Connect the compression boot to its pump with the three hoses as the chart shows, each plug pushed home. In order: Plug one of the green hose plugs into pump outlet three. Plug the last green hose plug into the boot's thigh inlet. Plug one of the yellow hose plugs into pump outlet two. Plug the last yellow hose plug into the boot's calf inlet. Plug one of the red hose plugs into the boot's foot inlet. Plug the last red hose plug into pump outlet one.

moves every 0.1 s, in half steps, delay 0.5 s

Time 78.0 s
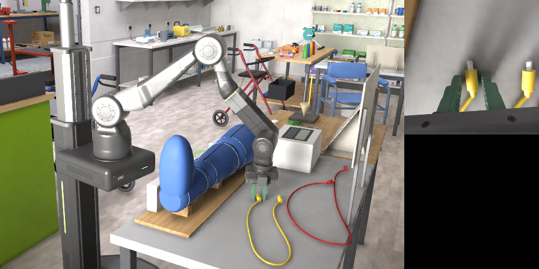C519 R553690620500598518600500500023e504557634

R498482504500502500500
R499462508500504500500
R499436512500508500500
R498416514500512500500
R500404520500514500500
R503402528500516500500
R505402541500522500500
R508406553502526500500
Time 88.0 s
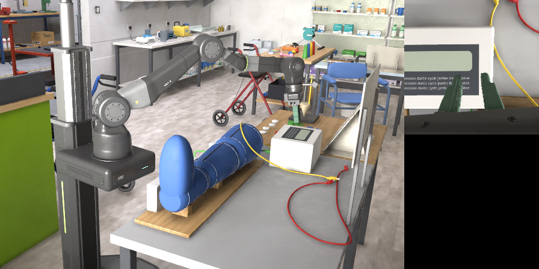C519 R600639703516599494467500405025e502563686

R493498491 B499504500
R493498491 B500505500
R491498489 B500505500
R491498489 B499506500
R489498489 B499507500
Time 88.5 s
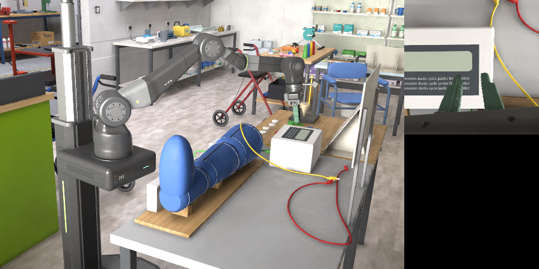C519 R600639703516599494467500405025e502561687

R489496489 B499507500
R492498485 B499507500
R490498485 B499508500
R488498485 B499509500
R490498483 B499509500
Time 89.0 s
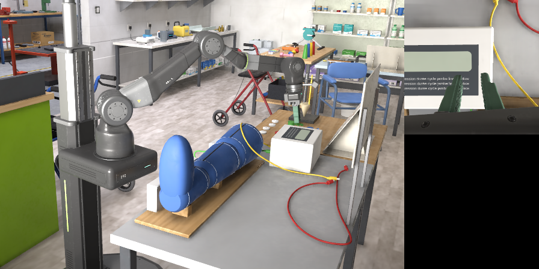C519 R600639703516599494467500405025e502559688

R488496481 B499509500
R488496481 B499510500
R486498482 B499511500
R486498482 B499511500
R486498480 B499511500
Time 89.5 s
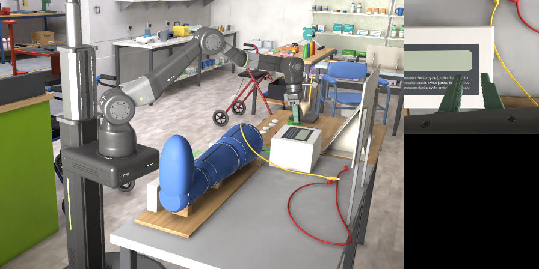C519 R600639703516599494467500405025e503555690

R487498476 B499512500
R485498476 B498513500
R484496478 B498513500
R484496478 B498513500
R485498474 B499513500
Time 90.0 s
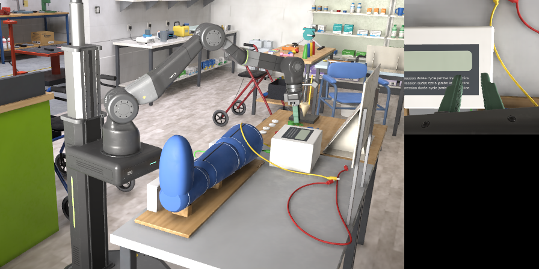C519 R600639703516598494467500405025e503551692

R485498474 B499514500
R485498474 B499514500
R483498474 B498514500
R483496474 B498515500
R483498474 B498516500
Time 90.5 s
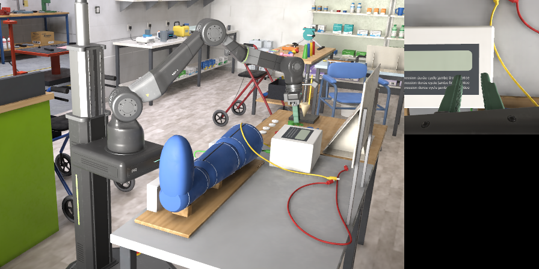C519 R600639703516598494467500405025e505547695

R483500474 B498516500
R481498472 B498515500
R481496470 B498515500
R481496470 B498516500
R481498472 B498517500
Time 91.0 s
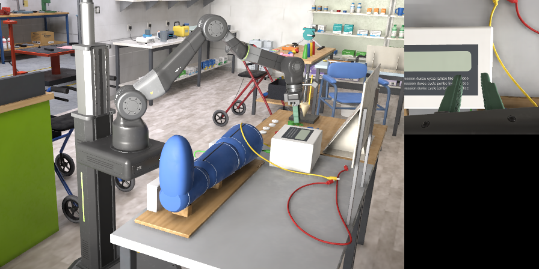C519 R600639703516598494467500405025e506543699

R481498472 B498517500
R481498470 B498517500
R481498470 B499517500
R481498470 B499517499
R482498468 B498517499
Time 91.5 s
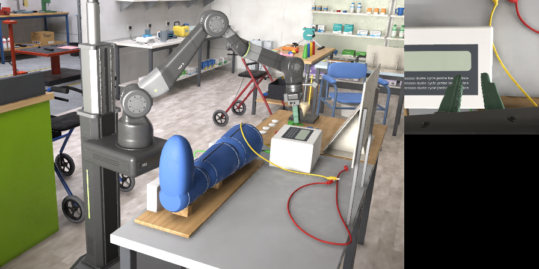C519 R600639702516598494467500405025e507539702

R481498470 B497517500
R479496471 B498517501
R479498469 B498517500
R482500466 B498518500
R482498468 B498518500
